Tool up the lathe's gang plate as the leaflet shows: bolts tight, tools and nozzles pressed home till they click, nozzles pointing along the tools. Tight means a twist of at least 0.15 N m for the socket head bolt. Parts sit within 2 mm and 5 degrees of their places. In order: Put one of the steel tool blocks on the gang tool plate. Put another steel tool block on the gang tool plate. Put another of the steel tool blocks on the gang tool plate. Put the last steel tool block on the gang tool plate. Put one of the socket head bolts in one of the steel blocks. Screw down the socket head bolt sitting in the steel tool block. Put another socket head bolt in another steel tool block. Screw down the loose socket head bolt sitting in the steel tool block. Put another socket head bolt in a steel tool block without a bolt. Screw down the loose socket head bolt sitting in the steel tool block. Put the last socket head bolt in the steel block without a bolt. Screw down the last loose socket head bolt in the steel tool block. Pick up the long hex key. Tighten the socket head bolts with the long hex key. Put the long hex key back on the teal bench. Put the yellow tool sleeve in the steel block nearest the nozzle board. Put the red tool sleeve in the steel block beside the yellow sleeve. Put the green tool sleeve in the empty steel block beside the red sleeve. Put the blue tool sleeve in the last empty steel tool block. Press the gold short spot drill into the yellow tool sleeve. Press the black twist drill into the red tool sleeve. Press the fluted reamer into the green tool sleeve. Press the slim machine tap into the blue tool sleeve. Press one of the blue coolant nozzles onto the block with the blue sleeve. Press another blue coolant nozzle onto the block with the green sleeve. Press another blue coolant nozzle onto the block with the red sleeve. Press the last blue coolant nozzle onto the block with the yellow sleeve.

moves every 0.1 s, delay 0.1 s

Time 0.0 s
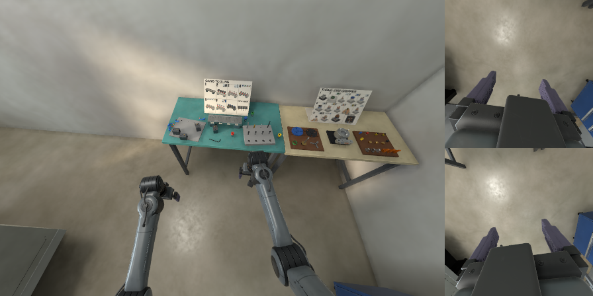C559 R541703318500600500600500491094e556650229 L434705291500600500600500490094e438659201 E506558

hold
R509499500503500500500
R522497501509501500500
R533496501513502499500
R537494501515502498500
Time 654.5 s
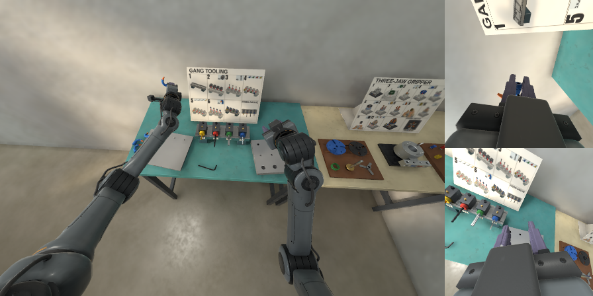C560 R539615344500558582583455532039e551644233 L427628423477519595465590474016e410624287 E515560

R468485511505489494500 L517474494514507517500
R467485510505489493500 L524469490518509521500
R466485509505489493500 L529468485519509522500
R467486508505489493500 L532471481519509521500
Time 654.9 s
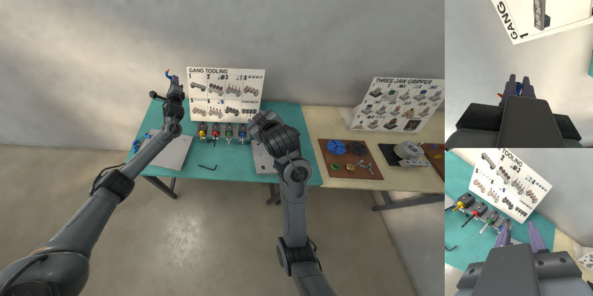C560 R524608349491552585571444542039e550641239 L436616419487491599439579499016e405623286 E515560

R468486507505489493500 L528479482516507517500
R467486505505489493500 L523486484512506513500
R467486504506490493500 L525487481513506513500
R467486503506490493500 L530486475515507515500
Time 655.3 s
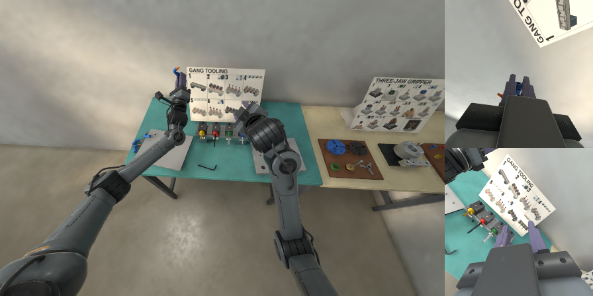C560 R509602352482547587557433548039e547637244 L448607411503468595423559523016e402623285 E515560

R467488502505489493500 L535487467517508516500
R466487501505489493500 L537490461519508516500
R466487501506490493500 L536494458519508515500
R467488501506490493500 L535497456518508514500
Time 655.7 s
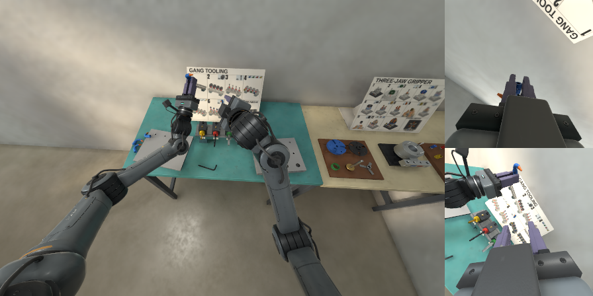C560 R494596353474542587541423549039e546633249 L464602395524447582415530544016e400624283 E515560

R470490504505491494500 L534498455518508513500
R472494508504493495500 L531499457517508512500
R481499511502496497500 L523500468513506509500
R491503512501498499500 L515500480509504506500
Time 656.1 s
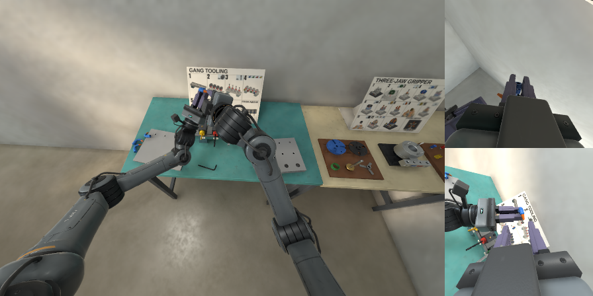C560 R481592355467539586528417548039e545627254 L478601376543435563418501557016e398624282 E515560

R496503509 L509500489505502503500
R499502504 L504500494502501501500
L502500497
hold
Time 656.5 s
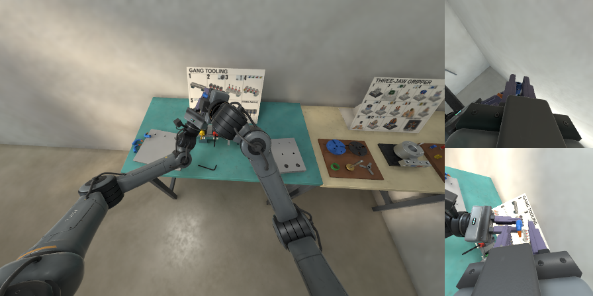C560 R480594358466538586527417548039e545625256 L481601372548433557420494559016e397624282 E515560

hold
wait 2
R498503505500500501488
R497505510501500502500
R497505511501500502500
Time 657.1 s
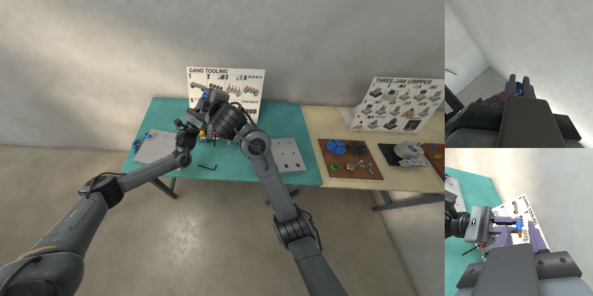C560 R479594359466538586528417548039e545625256 L481601372548433557420494560016e397624282 E515560

R497504510
R496504509
R497503507
R498502504
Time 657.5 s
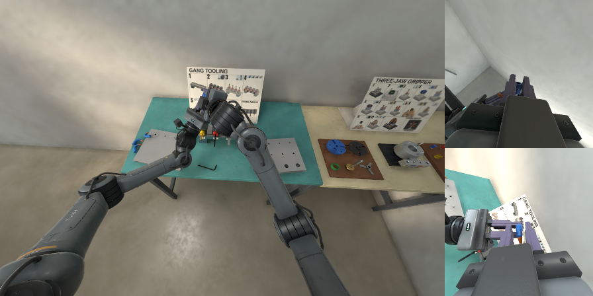C560 R478596364465537586529417547027e546623258 L481601372547433557420494560016e397624281 E515560

R499501502
hold
hold
R500500500500500500473
hold
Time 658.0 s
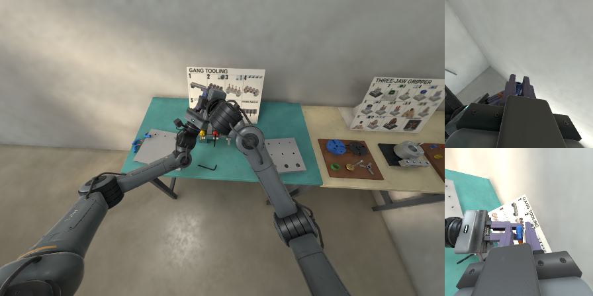C560 R477597365465537586529417547027e545623258 L481601372548433557420494560016e397624282 E515560

hold
hold
hold
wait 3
L501499500500500501518
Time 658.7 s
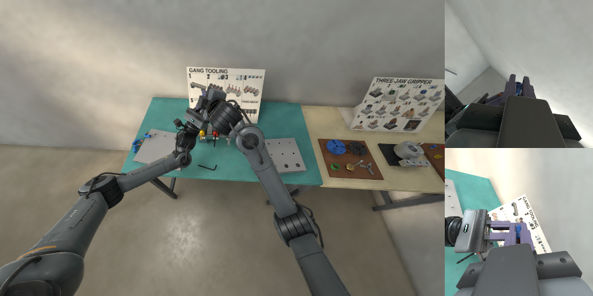C560 R478597365465537586529417547011e545623258 L481601372548433557420494560016e397624282 E515560

hold
hold
L501500500500500500500
hold
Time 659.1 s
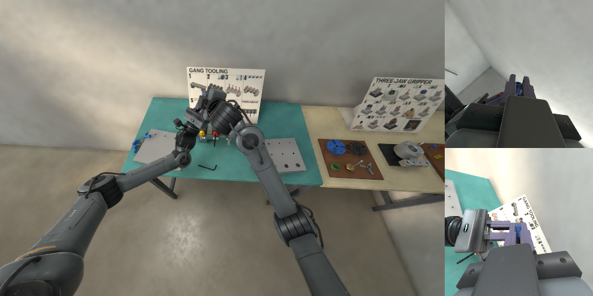C560 R477597365465537586529417547011e545623258 L481601372548433557420493560023e397624282 E515560

hold
L496505496
L490513489
L483518495497499499513
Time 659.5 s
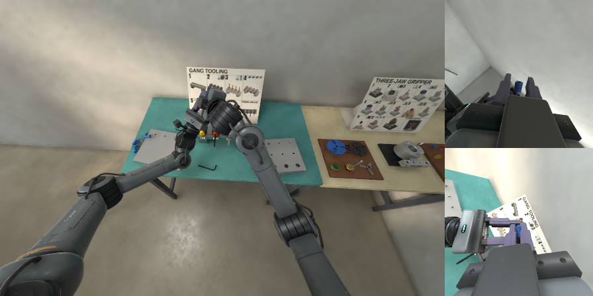C560 R477597365465537586529417547011e545623258 L480602370548433557420493560034e397624281 E515560

L475517514490496496500
L473511533486494494500e496497499
L474506544483493494500
R505505502498503503500 L474502549482492493500
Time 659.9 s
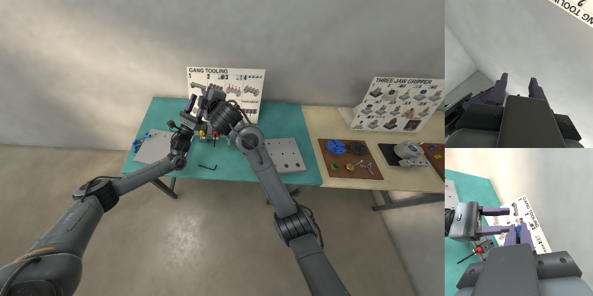C560 R477597365465537586529417547011e546622258 L470609379540441570417508555047e394625279 E515560

R513514503495508508500 L473504549481492493500
R522523504491513513500 L471506546480492492500
R529530505488517517500 L468508543480491491500
R533534506487519519500 L470509535483492492500
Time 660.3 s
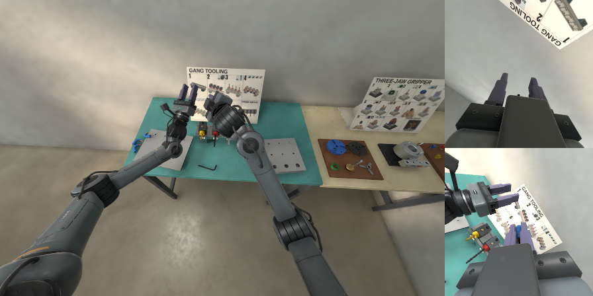C560 R484604367472541587548428550011e546626256 L457611400524460588413531538047e394623281 E515560

R534536505488520519500 L477508525487494494500
R534536505488522520500 L478509521487494494500
R534536505489522520500 L473512522485492492500
R533535506490522519500 L465515524482490490500
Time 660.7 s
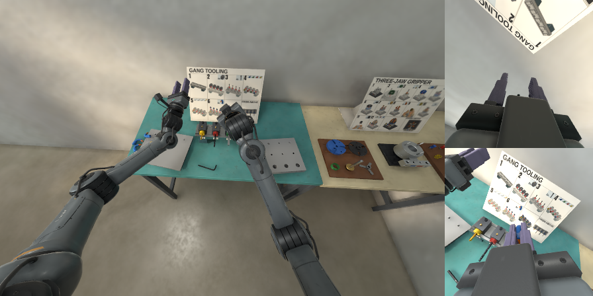C560 R500620369485551585581457540011e545632250 L446615411511478597414547521047e394620283 E515560

R534535506491523518500 L460519524479489488500
R534534505492524518500 L462519519481490489500
R534534505492524518500 L470516512485492491500
R527531504493519514500 L473517507486492492500
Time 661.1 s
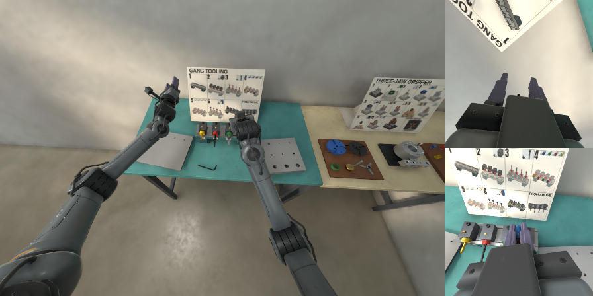C560 R515636372499560580599487511011e544634247 L429623421495505600423563493047e394618285 E515560

R515524502496512508500 L471520505483491490500
R507515501499506504500 L466525501480489489500
R503508500500502502500 L463529496478487488500
R501504500 L468528492480488488500
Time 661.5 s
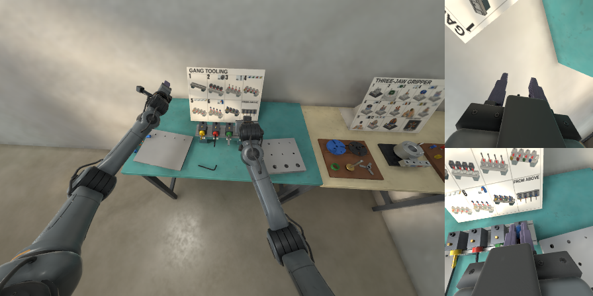C560 R521645372504564577600500495011e542635247 L415633422483533593436568464047e394617286 E515560

L477521491485491491500
R500500500 L480520488485492492500
L477525482481490490500
L476528476478488489500
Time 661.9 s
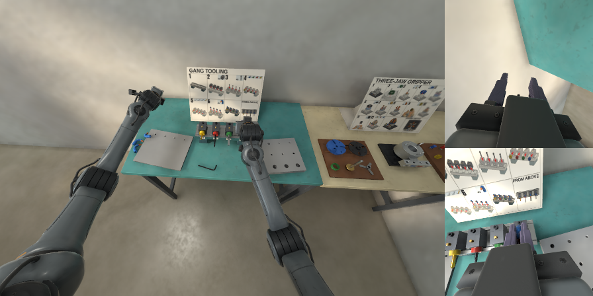C560 R521646372504564577600500495011e542635246 L404643417477559578454564438047e396617286 E515560

L479526473479489490500
L484522474481491491500
L488518476484493493500
L489517472483493494500
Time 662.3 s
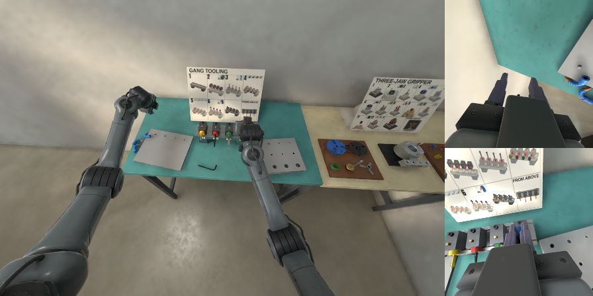C560 R521646372504564577600500495011e542635246 L396654405478582552474547415047e400617288 E515560

L487520460478491493500
L487521452475490493500
L488520448474492493500
L492517456479494495500
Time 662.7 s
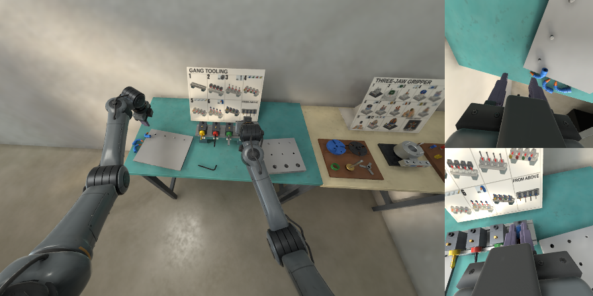C560 R521646372504564577600500495011e542635246 L390663387482596520489518402047e404618289 E515560

L496515474487496497500
L499513489493498499500
L499507496
L499502498499500500500
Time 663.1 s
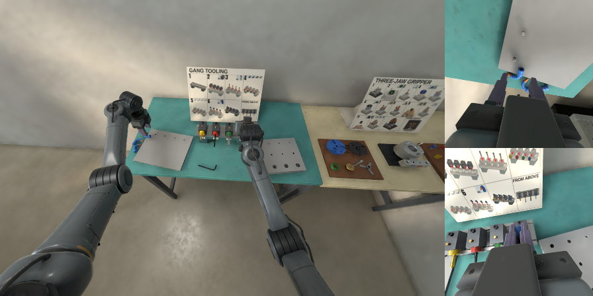C560 R521646372504564577600500495011e542635246 L389669377486599502494501400047e406618290 E515560

L499501499
hold
hold
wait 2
R500502499500501501500
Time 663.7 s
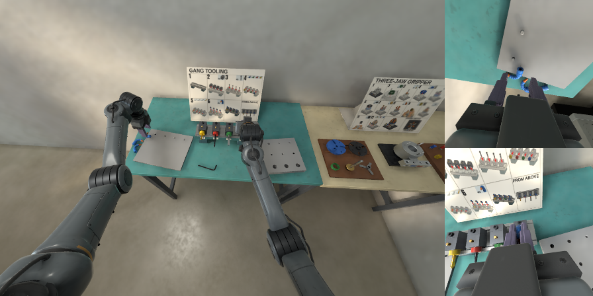C560 R521646372504564577600500495011e542635246 L388670377486599501494500400047e406618289 E515560

R501505499
R500506499
R500506499
R500505499
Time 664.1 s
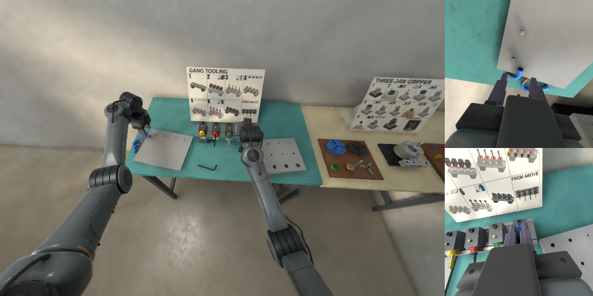C560 R521648372504564577600501494011e542636246 L388670377486599501494500400047e406618290 E515560

R500505499
R500506500
R500507501
R500507500 L500500500
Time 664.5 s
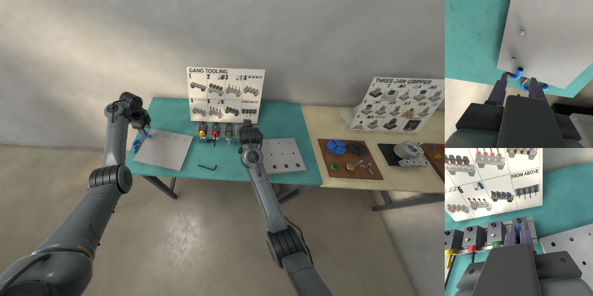C560 R521650372504564577600501494011e542636245 L388670377486599501494500400047e406618290 E515560

R500509501
R500510501
R500511501
R500510501
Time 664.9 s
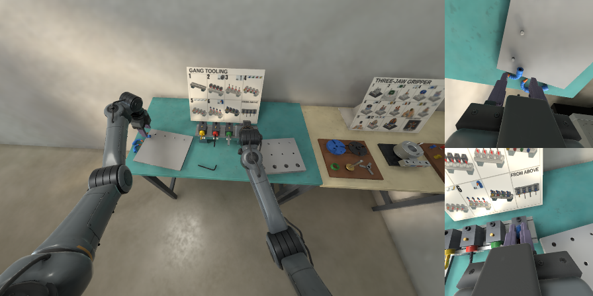C560 R521651372504563577600501494011e541637244 L388670377486599501494500400047e406619289 E515560

R500500500
hold
hold
hold
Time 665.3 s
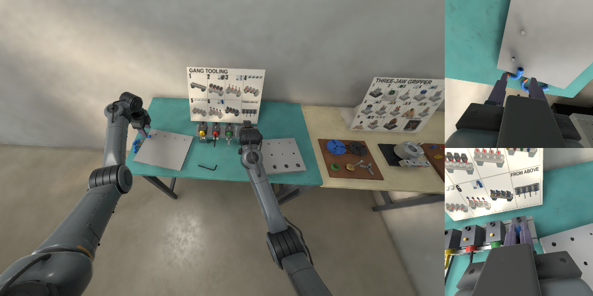C560 R521651372504564577600501494011e542637245 L388670377486599501494500400047e406619289 E515560

hold
hold
R501500501500501500526 L500508499500500501486
L501516499500499502500
L501519499499499502500
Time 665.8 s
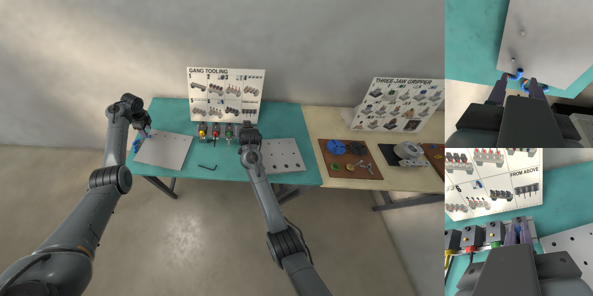C560 R521651372505564577600500494011e541636245 L388672376485599501495500400047e406619289 E515560

L501517500
L500515501
L500513500
L500509499
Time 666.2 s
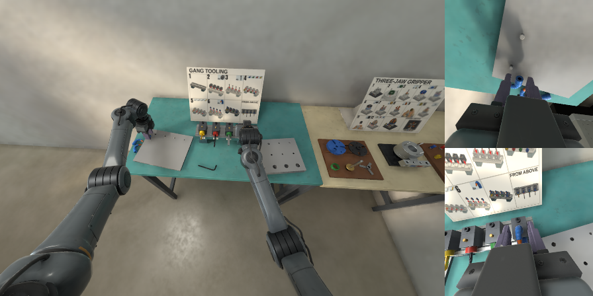C560 R522651372505564577600501493037e541636245 L389680376484599500495499400033e405619289 E515560

L500504500
hold
hold
L500500500500500500467
hold
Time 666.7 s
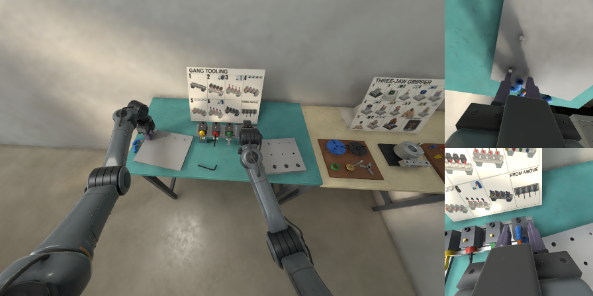C560 R522651372505564577600501493037e542636245 L389681376484599500495500400033e405619289 E515560

hold
hold
hold
hold
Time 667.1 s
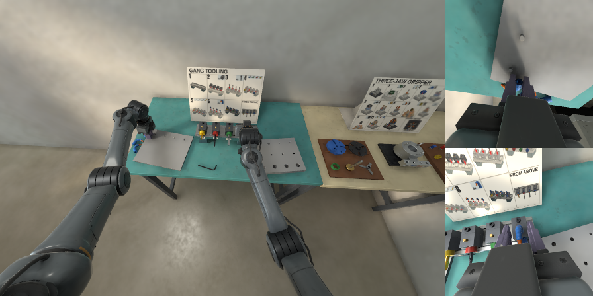C560 R522651372505564577600501493037e542636245 L389681376484599500495499400016e405619289 E515560

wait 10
L501487500501500500500
R500498499 L505475500502502499500
R499488496 L522473502507508497500
R501476493499499500505 L540476503513514496500
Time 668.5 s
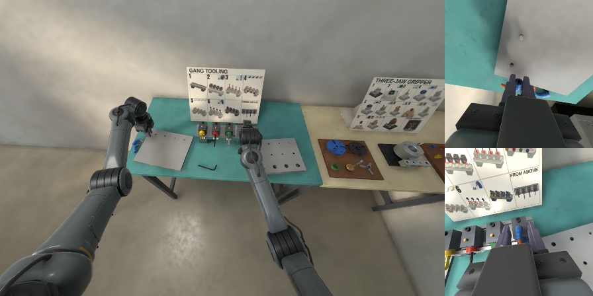C560 R521650372505564577600501493037e542636245 L391674377485599504492503400016e406620288 E515560

R511467494497498498500 L549481502516516495500
R522465499496497496500 L551482502516517495500
R531470508494495494500 L552481503517518495500
R538477514492493492505 L552481503518518495500
